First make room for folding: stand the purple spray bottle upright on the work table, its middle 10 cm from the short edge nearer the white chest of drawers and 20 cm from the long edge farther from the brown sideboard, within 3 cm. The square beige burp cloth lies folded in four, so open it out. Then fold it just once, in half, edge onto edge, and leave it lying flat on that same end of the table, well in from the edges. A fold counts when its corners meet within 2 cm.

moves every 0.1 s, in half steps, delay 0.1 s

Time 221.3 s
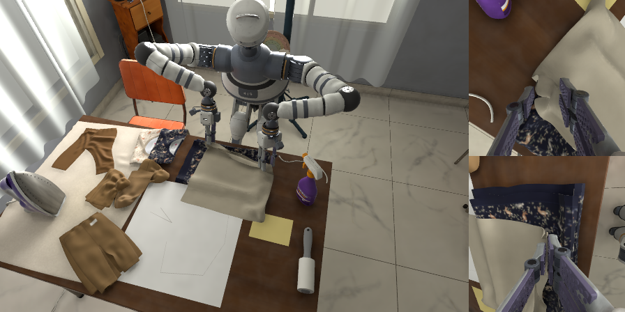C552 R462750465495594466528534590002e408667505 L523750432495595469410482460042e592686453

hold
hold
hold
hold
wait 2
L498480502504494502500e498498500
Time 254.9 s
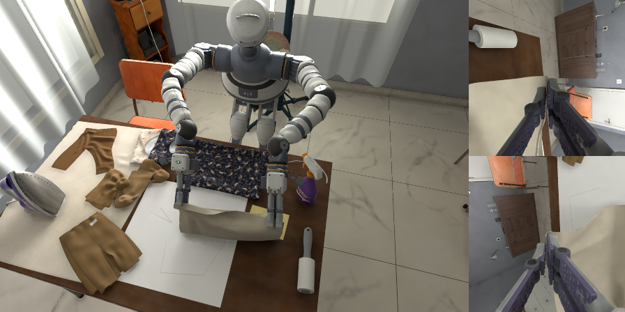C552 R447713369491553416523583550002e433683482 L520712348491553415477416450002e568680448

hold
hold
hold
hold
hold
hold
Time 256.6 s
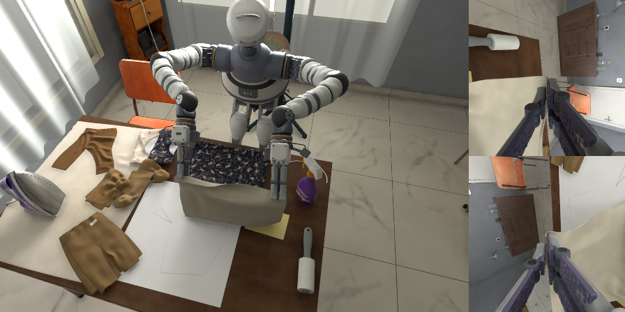C552 R449695384491555417524582552002e424670491 L523694362491556418477418447002e578670454

R509458537 L507458538504500500500
R509460537502500500500 L509460535
R509460537e492480519 L509460535e515484515
R511460537 L509460537e517486515
R511460539 L511462539e517484517
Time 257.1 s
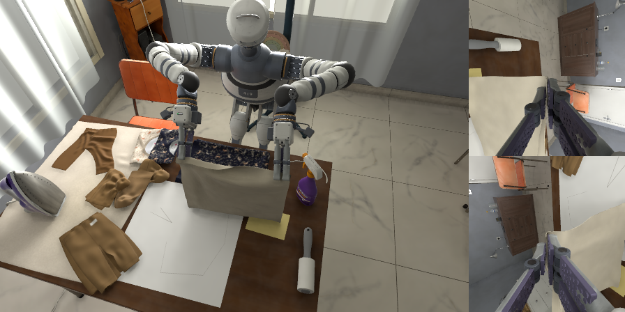C552 R451684394491557418524581553002e421663497 L525683372491557418477419446002e583664458

R512460541 L512462541e518480519
R512468541 L514466541e517486517
R511472537 L513470537
R511484531 L509484531
R508488525 L506490526
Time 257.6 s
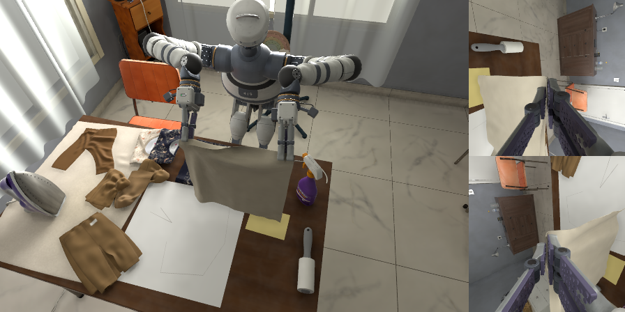C552 R454675404491556418524581553002e419657503 L529674382491557418477419446002e588660463

R503496514 L505496514
R500500504 L502500504
hold
hold
hold
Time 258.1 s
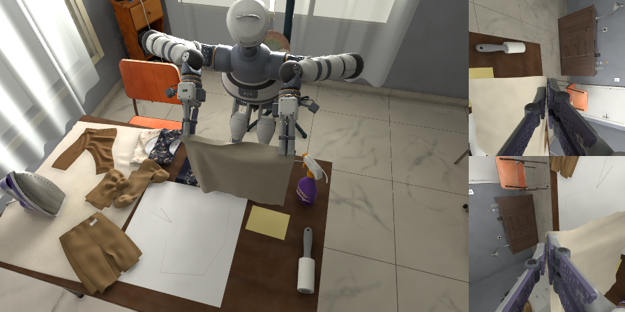C552 R455674407491557418524581554002e418656505 L529673385491557419477419446002e590659465

hold
hold
hold
hold
hold
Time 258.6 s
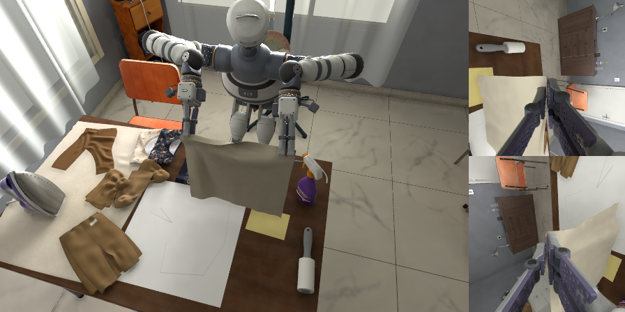C552 R455674407491557418524581554002e418656505 L529673385491557419477419446002e590659465

hold
hold
hold
hold
hold
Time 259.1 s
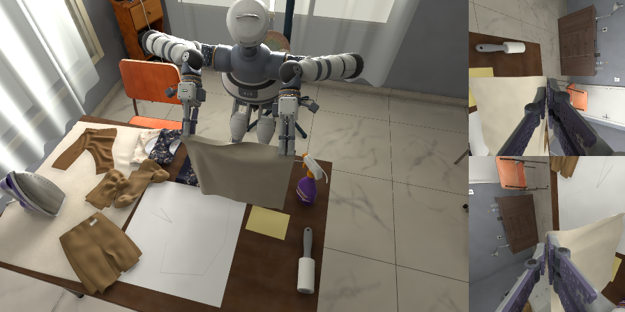C552 R455674407491557418524581554002e418656505 L529673385491557419477419446002e590659465

hold
hold
hold
hold
hold
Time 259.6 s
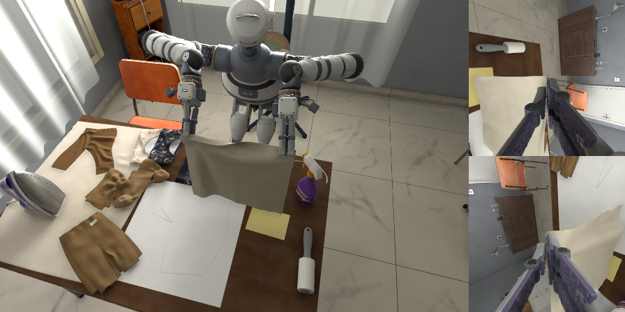C552 R455674407491557418524581554002e418656505 L529673385491557419477419446002e590659465

hold
hold
hold
hold
hold
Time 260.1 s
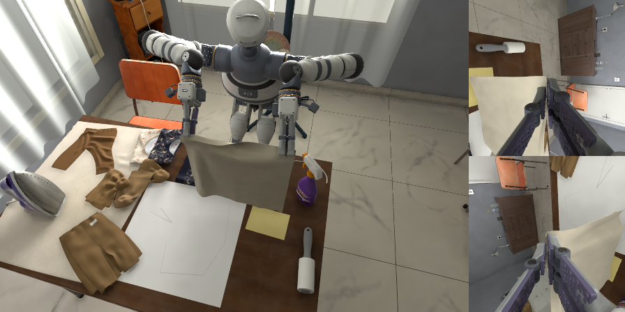C552 R455674407491557418524581554002e418656505 L529673385491557419477419446002e590659465

hold
hold
hold
hold
hold
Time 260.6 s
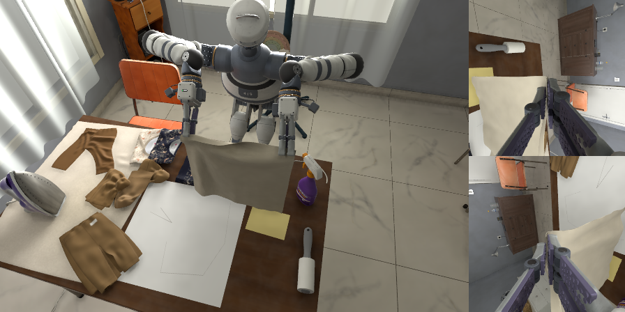C552 R455674407491557418524581554002e418656505 L529673385491557419477419446002e590659465

hold
hold
hold
hold
hold
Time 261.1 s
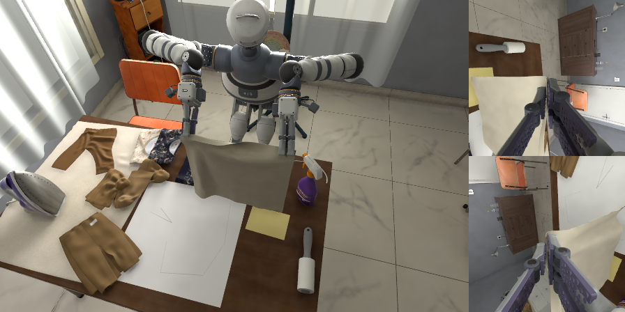C552 R455674407491557418524581554002e418656505 L529673385491557419477419446002e590659465

hold
hold
hold
hold
hold
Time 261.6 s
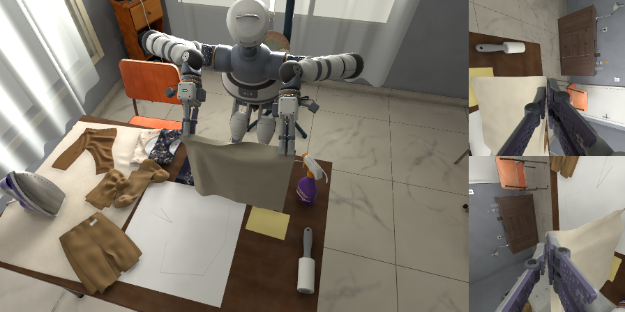C552 R455674407491557418524581554002e418656505 L529673385491557419477419446002e590659465

hold
hold
hold
hold
hold
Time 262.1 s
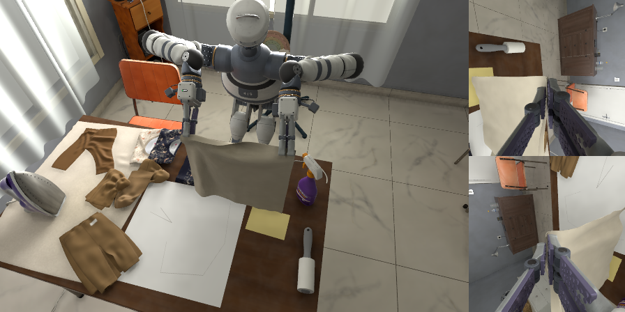C552 R455674407491557418524581554002e418656505 L529673385491557419477419446002e590659465

hold
hold
hold
hold
hold
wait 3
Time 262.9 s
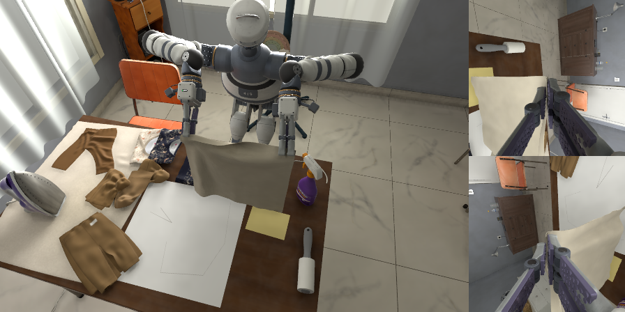C552 R455674407491557418524581554002e418656505 L529673385491557419477419446002e590659465

hold
hold
R500516502502498500500 L502516502
R498532502 L502534502500500498500
R496540494 L499542494
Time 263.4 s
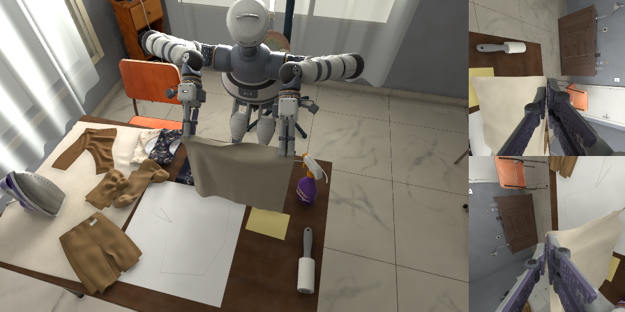C552 R455676407491557418523581554002e418656505 L530675385491557418477419446002e591660465

R495540484 L497540486
R492536477e496520482 L494536478
R490532473e500522480 L492532473e488516481
R489526469e504516482 L489528467
R491528467e506520479 L491530465
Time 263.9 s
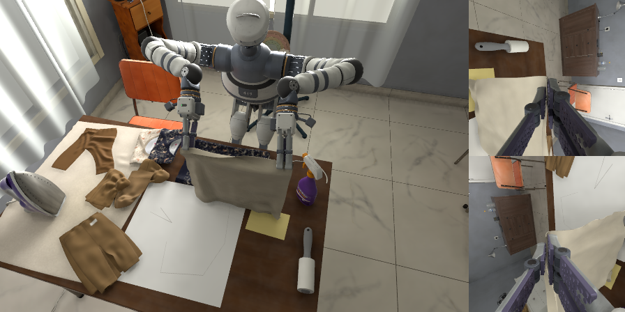C552 R453686402492558419523580555002e416660502 L528685380492558419476420445002e590663462

R491524467 L491522467
R489528467 L489526467
R489526467 L489524467
R491526467 L491528467
R491526467 L491526469
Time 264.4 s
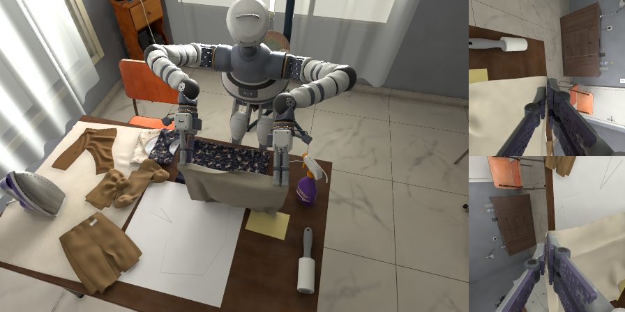C552 R450693393492558419523580555002e419665497 L525692371492558419476420445002e585667457

R489528467498500500500 L491526467496500500500
R489528469 L491526467
R491528469 L491528469
R491528469496500502500 L489528469
R491530469 L491528469496500500500
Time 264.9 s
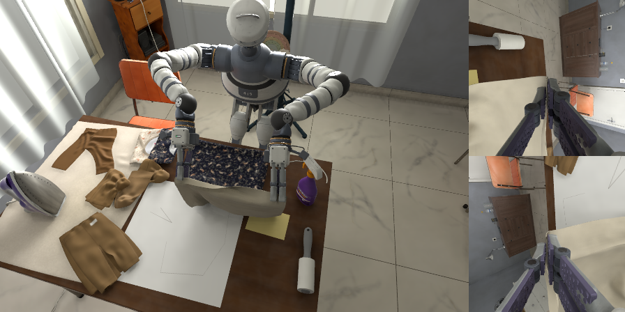C552 R448701384492557418523581554002e422670492 L523700362492557418477419446002e579670454

R491530471496500500500 L491530471
R491530471e509530483 L491530471496502500500e485526487
R491530471496500500500 L491530471496502500500e485528487
R492532473496500500500 L491532471496500500500
R494530474496500500500 L492530475496500500500
